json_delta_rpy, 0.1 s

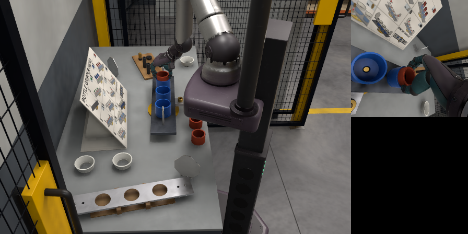R 398 -266 134, 1 -28 -96, 100 8 -1, 53, tips 16 12 124, 24 81 125, 6 80 125, -10 43 56, -22 41 51. Base. Camera -166 1029 1033, 28 -72 -63, -93 -36 0

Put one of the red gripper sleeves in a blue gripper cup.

{"arm": {"position": {"x": -0.2, "y": 0.0, "z": -1.1}, "grip": 0.40}}
